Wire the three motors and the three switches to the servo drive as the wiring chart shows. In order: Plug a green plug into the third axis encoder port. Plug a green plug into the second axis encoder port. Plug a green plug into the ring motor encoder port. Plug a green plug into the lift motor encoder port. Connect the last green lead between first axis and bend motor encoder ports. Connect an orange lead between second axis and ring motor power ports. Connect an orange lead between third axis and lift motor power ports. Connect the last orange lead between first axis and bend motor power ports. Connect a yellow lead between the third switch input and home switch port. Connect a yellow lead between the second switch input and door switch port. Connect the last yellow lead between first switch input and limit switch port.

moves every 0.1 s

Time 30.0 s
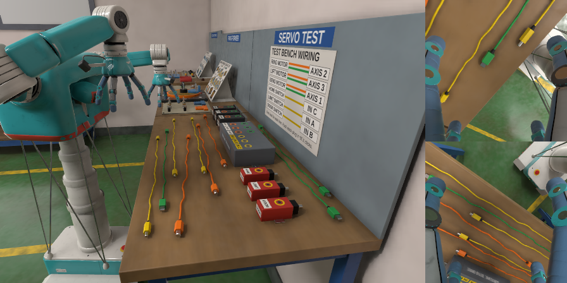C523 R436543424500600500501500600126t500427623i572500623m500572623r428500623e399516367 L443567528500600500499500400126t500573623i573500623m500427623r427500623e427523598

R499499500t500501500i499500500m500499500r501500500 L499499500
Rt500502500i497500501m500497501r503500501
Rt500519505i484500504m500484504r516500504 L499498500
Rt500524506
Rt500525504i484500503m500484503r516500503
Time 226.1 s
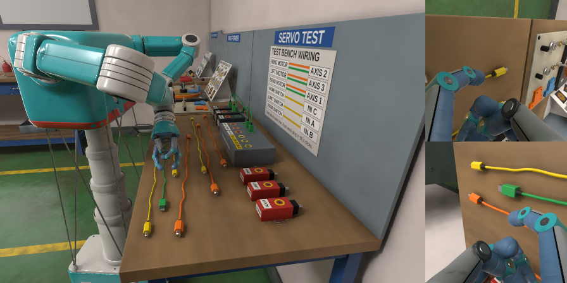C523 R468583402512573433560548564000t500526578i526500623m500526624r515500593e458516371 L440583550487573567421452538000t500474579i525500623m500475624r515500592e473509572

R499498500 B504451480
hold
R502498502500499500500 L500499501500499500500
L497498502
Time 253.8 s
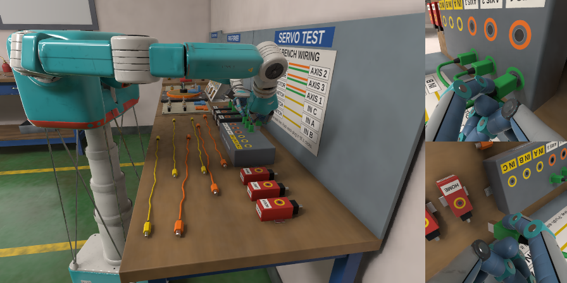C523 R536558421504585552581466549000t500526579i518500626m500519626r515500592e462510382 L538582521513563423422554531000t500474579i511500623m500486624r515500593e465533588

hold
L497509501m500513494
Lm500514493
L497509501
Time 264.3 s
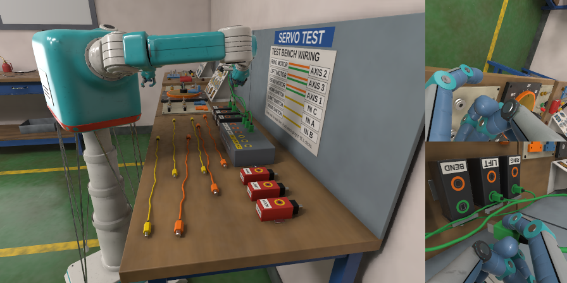C523 R528550536490574567567455560000t500526579i518500626m500518626r515500593e516504430 L401560614463573557413452505000t500474578i528500623m500472623r515500593e357495609

hold
hold
R500499499
hold
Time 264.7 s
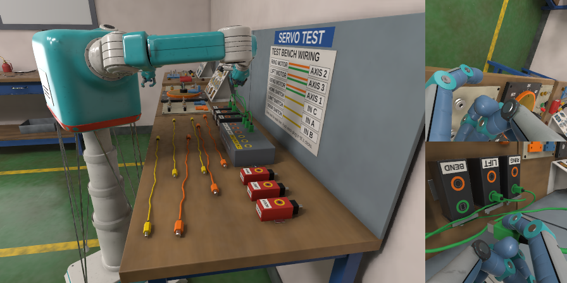C523 R528550536490574567567455560000t500526579i518500626m500518626r515500592e516504430 L401560614463573557413452506000t500474579i528500623m500472623r515500593e358495610

hold
B500500500
hold
hold
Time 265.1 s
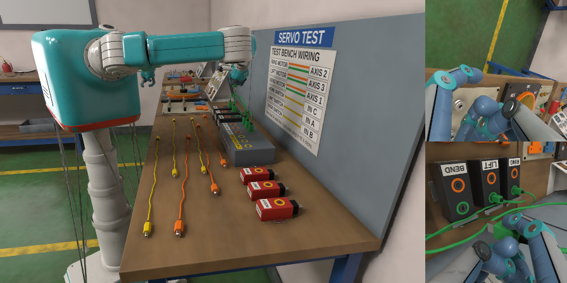C523 R527550536490574567566455560000t500526579i518500626m500518626r515500593e516504430 L400560614463573557413452505000t500474579i528500623m500472623r515500592e357495609

hold
R501500500
R500499499
hold
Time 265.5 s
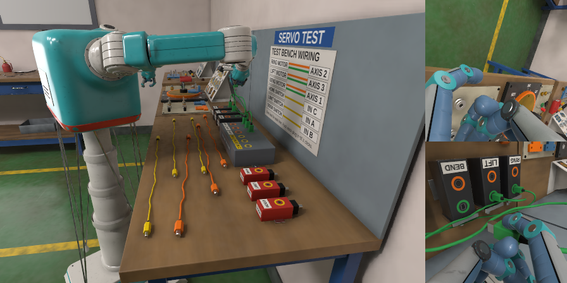C523 R528550536490574567567455560000t500526579i518500626m500518626r515500593e516504430 L401560614463573557413452506000t500474579i528500623m500472623r515500593e358495609

R498498499
hold
hold
hold
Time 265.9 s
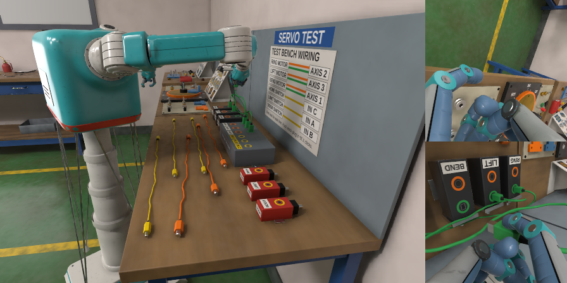C523 R528550536490574567567455560000t500526579i518500626m500518626r515500592e516504430 L401560614463573557413452506000t500474579i528500623m500472623r515500592e358495610

hold
hold
hold
hold
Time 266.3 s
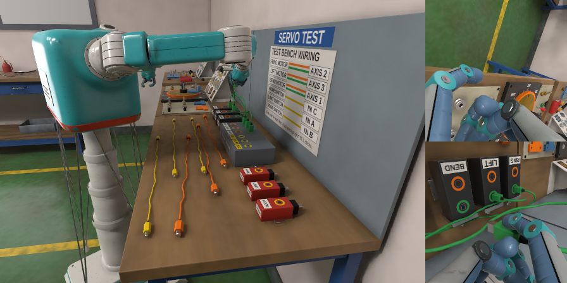C523 R528550536490574567567455560000t500526579i518500626m500518626r515500593e516504430 L401560614463573557413452506000t500474578i528500623m500472623r515500593e358495610

hold
hold
hold
hold
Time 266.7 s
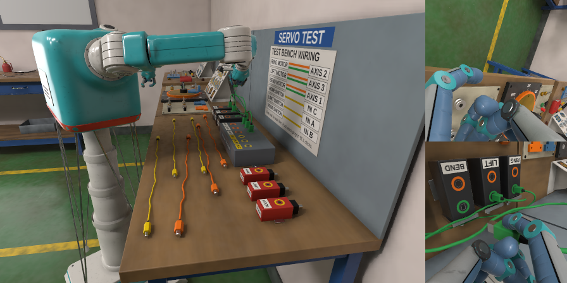C523 R528550536490574567567455560000t500526579i518500626m500518626r515500592e516504430 L401560614463573557413452506000t500474579i528500623m500472623r515500593e358495610

R498499500500502499500
R496501500501505499500
R493502500502507499500
R491503501502509498500
